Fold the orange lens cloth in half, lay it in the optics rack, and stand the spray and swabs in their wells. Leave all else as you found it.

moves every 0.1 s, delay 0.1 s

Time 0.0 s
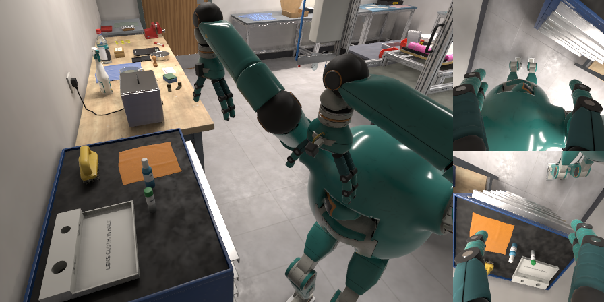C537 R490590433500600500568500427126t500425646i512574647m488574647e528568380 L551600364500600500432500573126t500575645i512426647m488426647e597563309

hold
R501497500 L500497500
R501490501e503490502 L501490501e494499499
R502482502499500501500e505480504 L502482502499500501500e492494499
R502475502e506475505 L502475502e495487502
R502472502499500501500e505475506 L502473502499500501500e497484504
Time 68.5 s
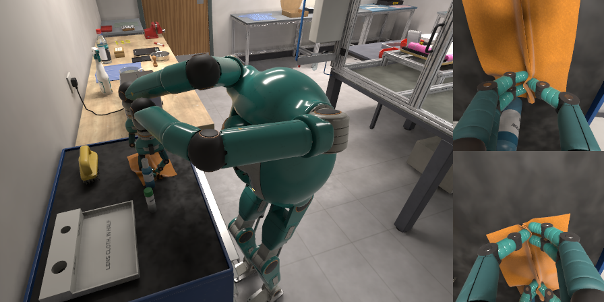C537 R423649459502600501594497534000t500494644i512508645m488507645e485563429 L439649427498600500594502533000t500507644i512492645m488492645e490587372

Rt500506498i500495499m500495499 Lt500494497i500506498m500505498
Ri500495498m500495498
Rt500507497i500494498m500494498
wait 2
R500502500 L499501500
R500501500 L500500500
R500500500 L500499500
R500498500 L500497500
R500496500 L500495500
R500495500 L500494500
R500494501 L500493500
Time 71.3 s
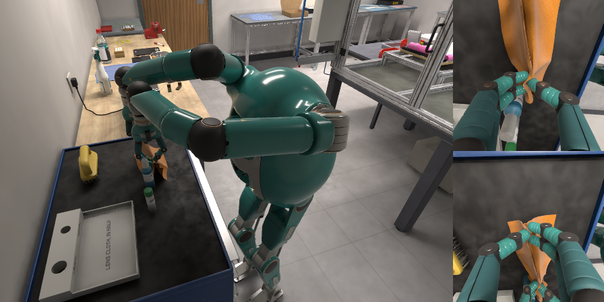C537 R424636459503600501594497534000t500494644i512507645m488507646e488557431 L439636427498600500594502533000t500507643i512492645m488492645e491580373

R501489502500501501500 L500489501
R501488501 L500489501
R500488501 L499488501
R500488501 L499488501500501501500
R499487502 L499488501
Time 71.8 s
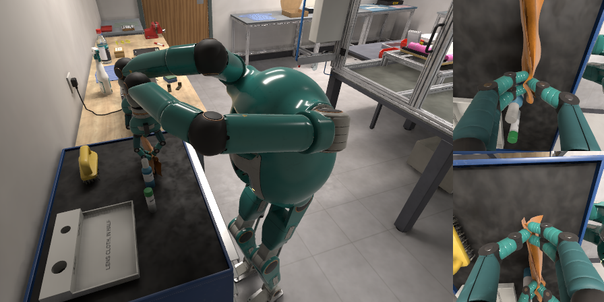C537 R424630460501600501594498533000t500494644i512507645m488507646e490555431 L439629428498600500594502533000t500507643i512492645m488492645e491577374

R499487502499500501500 L498488501
R499487501 L498488502
R499488501 L498488502499500500500
R497488501500500501500 L496487501499500501500
R495488500499500503500 L493488500499500502500
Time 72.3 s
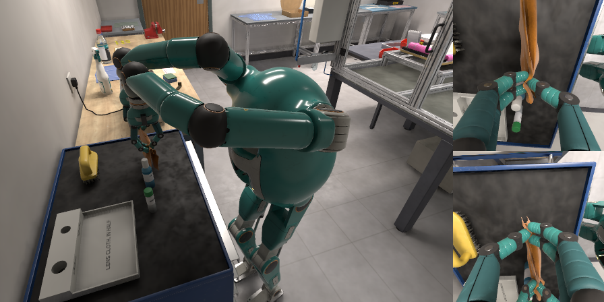C537 R423622461500600500594500533000t500494644i512507645m488507646e491551433 L438623428497600499594503533000t500507643i512492645m488492645e492573376

R491488498499500503500 L489488497499500503500
R487488496499500503500 L486488495499500503500
R484490495499500503500e493506498 L483490494499500503500
R484492495499500504500 L481493493499500503500
R484496494499500504500 L481495493499500503500
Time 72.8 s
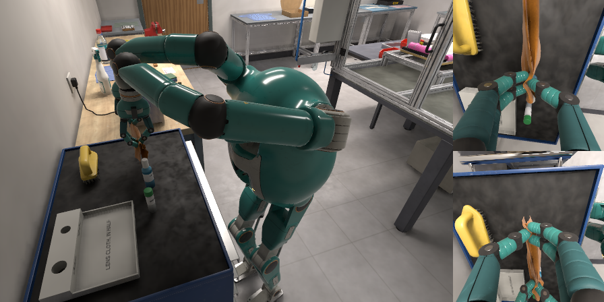C537 R417616459494600498594506533000t500494644i512507645m488507646e490551433 L430617426492600497594508533000t500507643i512492645m488492645e491570379

R484497494498500504500 L482497493499500503500
R485499495498500504500 L483499494499500503500
R485499495499500504500 L483500494499500504500
R485500494499500503500 L483499494498500504500
R485500494499500503500 L484500494498500503500
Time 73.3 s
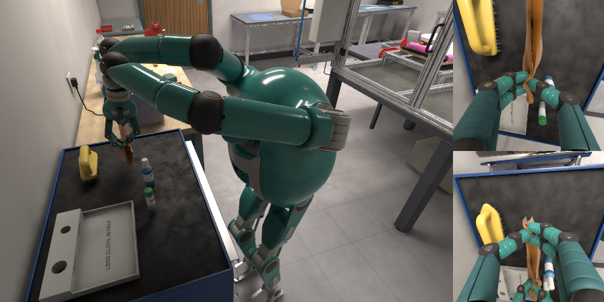C537 R408615456487599496594514533000t500494644i512507645m488507646e486552434 L420615423486599495593515532000t500507643i512492645m488492645e490570384

R485500495498500504500 L484500494499500503500
R485500495498500504500 L484500494499500503500
R486500495499500503500 L485499495499500503500
R487499495499500503500 L486500495499500503500
R488500495499500503500 L486500495499500503500
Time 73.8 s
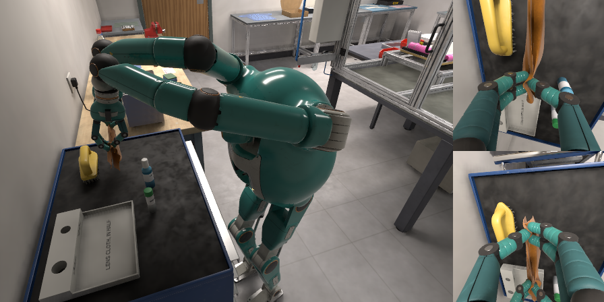C537 R400615453481598493593520532000t500494644i512507645m488506646e482553434 L412615420481598493593520532000t500507643i512492645m488492645e489571390

R489500495 L487500495
R490500496499500502500 L489500496499500502500
R491500497499500502500 L491500496499500502500
R495500498 L495500497
R498500499500500501500 L498500499500500501500
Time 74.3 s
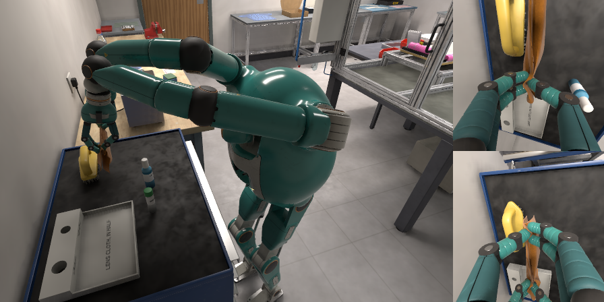C537 R394615451478597492592523532000t500494644i512507645m488506646e479554435 L406615417478597492592523532000t500507643i512492645m488492645e488572396

hold
hold
hold
hold
hold
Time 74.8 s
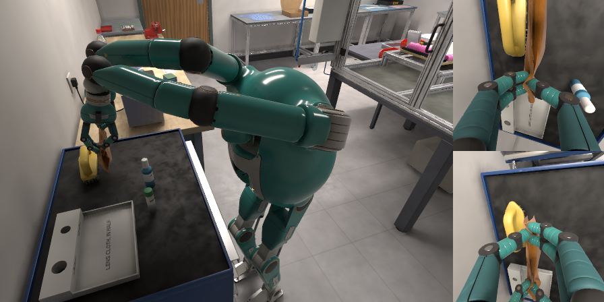C537 R394615451477597492592524532000t500494644i512507645m488506646e479554435 L405615417477597492592524532000t500507643i512492645m488492645e488572396

hold
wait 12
B500501500
B501504500
B503508500
B504513500
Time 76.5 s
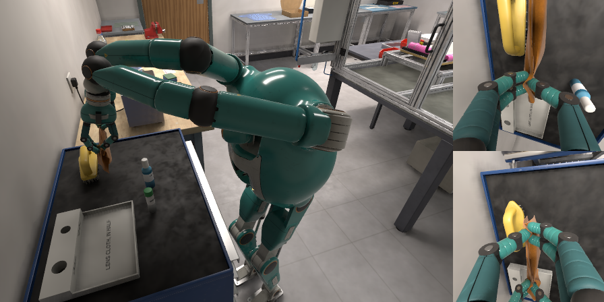C537 R394615450477597492592524532000t500494644i512507645m488506646e480554434 L406615416477597492592524532000t500507643i512492645m488492645e488572395

B505517500
B506520500
B507523500
B508527500
B509530500
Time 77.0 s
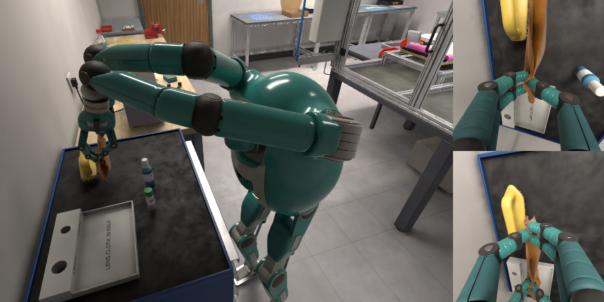C537 R397615439477597492592524532000t500494644i512507645m488506646e482554424 L408615405477597492592524532000t500507643i512492645m488492645e490572386

B510532500
B511534500
B511535500
B511536501
B512537501
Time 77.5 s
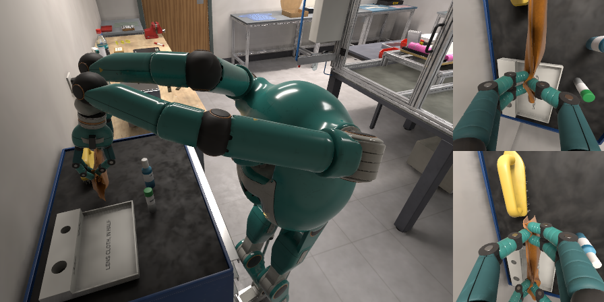C537 R402615420477597492592524532000t500494644i512507645m488506646e486554406 L413615386477597492592524532000t500507643i512492645m488492645e495572367

B512538500
R500500500 B512538500
B511536500
B511535500
B510534500
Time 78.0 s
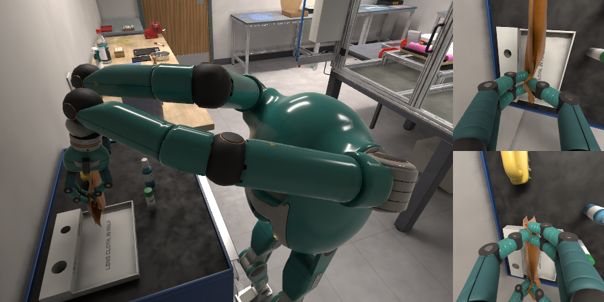C537 R407615399477597492592524532000t500494644i512507645m488506646e492554385 L418615365477597492592524532000t500507643i512492645m488492645e500572346

B510532500
B509530500
B508527500
B507523500
B507520500
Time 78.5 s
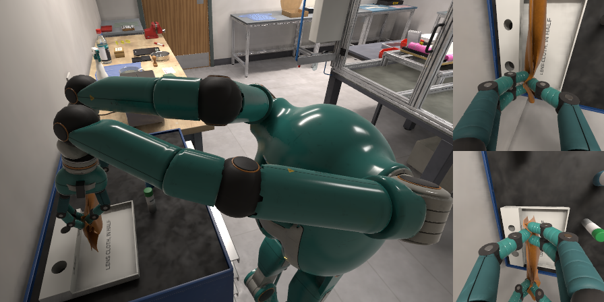C537 R411615382477597492592524532000t500494644i512507645m488506646e496554368 L422615348477597492592524532000t500507643i512492645m488492645e505572329

L500500501 B506517500
B504513500
B502509500
hold
hold
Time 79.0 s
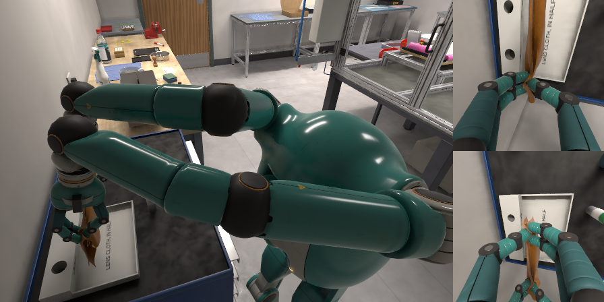C537 R413615374477597492592524532000t500494644i512507645m488506646e498554359 L424615340477597492592524532000t500507643i512492645m488492645e507572320

hold
hold
hold
hold
hold
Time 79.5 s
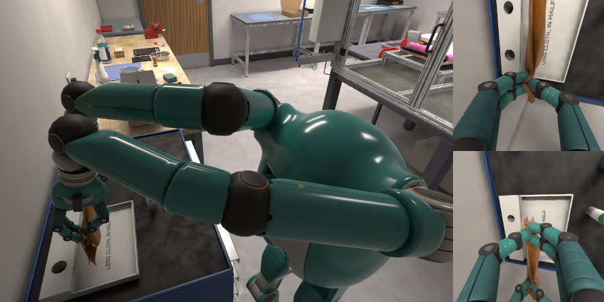C537 R413615375477597492592524532000t500494644i512507645m488506646e498554359 L424615341477597492592524532000t500507643i512492645m488492645e507572320

hold
hold
hold
hold
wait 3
R497501499500500501500 L497501499500500501500
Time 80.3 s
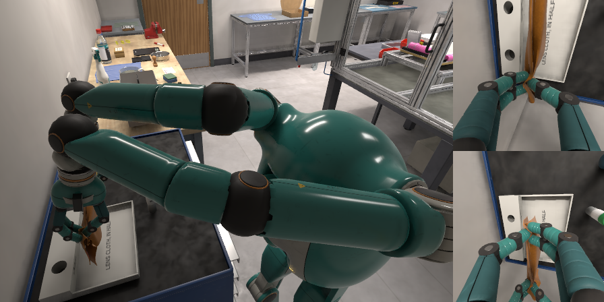C537 R413615375477597492592524532000t500494644i512507645m488506646e498554359 L424615341477597492592524532000t500507643i512492645m488492645e507572320

R494502499 L495502499
R493503499499500501500 L493503499499500501500
R492503499499500502500 L492502499499500502500
R492503498499500503500 L492502498499500503500
R492503497499500503500 L492504497499500503500
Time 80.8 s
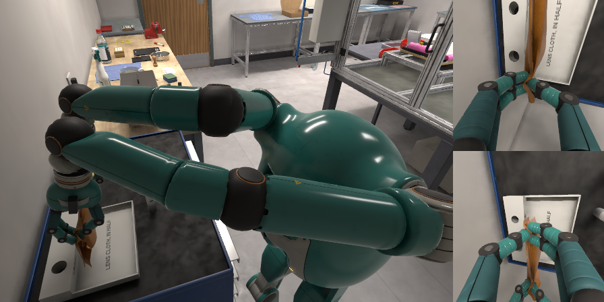C537 R410616374475596491591527532000t500494644i512507645m488506646e497555359 L421616340475596491591527532000t500507643i512492645m488492645e506573323

R492504498499500502500 L492505498499500503500
R491505499499500502500e495508498 L492505499499500503500
R491506498499500503500e496512496 L491504498499500503500
R492506497499500503500e497511496 L491505498499500503500
R492506498499500504500 L492506498499500503500
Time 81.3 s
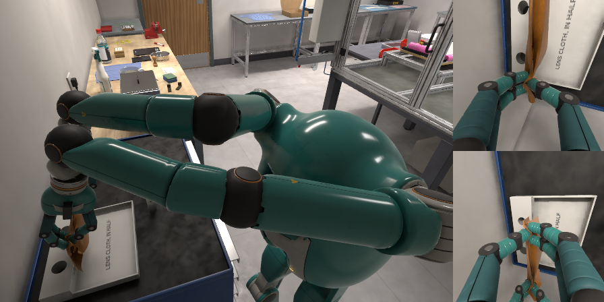C537 R405619373470595489589532531000t500494644i512507645m488506646e494559358 L416619339469595490589532531000t500507643i512492645m488492645e506575326

R493508498499500504500 L493508498499499503500
R494507498499500503500 L494506499499500503500m500505498
R495508499499500503500 L495507499499500503500
R496509499 L495509498499500503500
R496510499499500502500 L495510498
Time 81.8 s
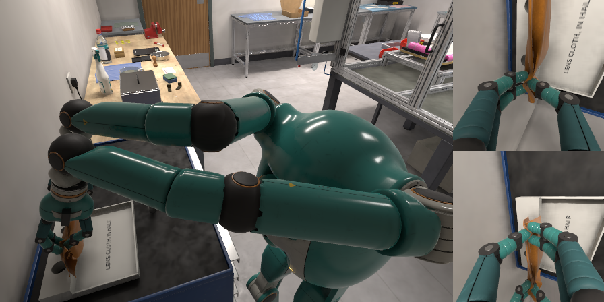C537 R401623372464593488587538531000t500494644i512507645m488506646e493562357 L413623338464593488587538531000t500507643i512492645m488492645e505578326

R496511498 L496511498500500501500
R497511499500500501500 L496512499499500502500
R499510500499500502500 L498511499
R502510501 L502509500
R506508502 L507508502500500501500
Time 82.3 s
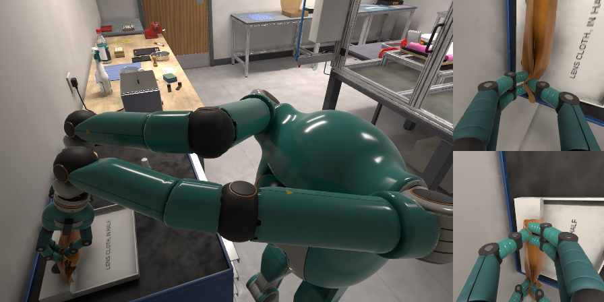C537 R400629371462591486586541530000t500494644i512507645m488506646e493565356 L411629338462591487586541530000t500507643i512492645m488492645e505581324

R510507504500500501500 L511508504
R513507504 L513507505500500501500
R515507505500500501500 L514507506500500501500
R514507505 L514507505
R512507505 L512507504
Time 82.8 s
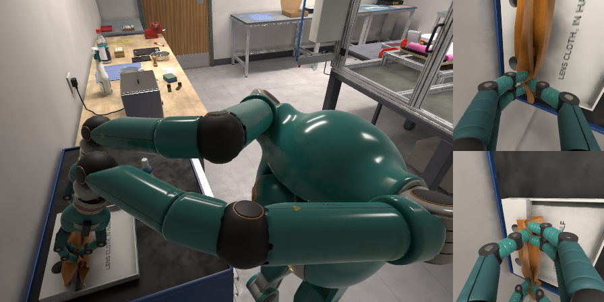C537 R406633374460591486585542530000t500494644i512507645m488506646e497566354 L417633340460591486585542530000t500507643i512492645m488492645e506580312

R512507504 L512507504
R512507504 L512507504
R511507504 L511507503
R510507504 L511507504
R510507504e505499499 L510507504
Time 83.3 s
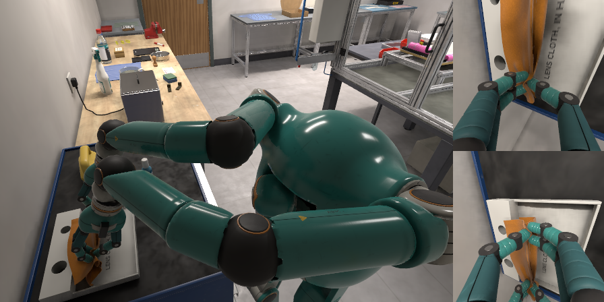C537 R413636376460591486585542530000t500494644i512507645m488506646e501567352 L424637342460591486585542530000t500507643i512492645m488492645e507579306

R509507503 L509507503
R508507503 L509507503
R508507503 L508507502
R508506503 L507506502
R507506502 L507506502
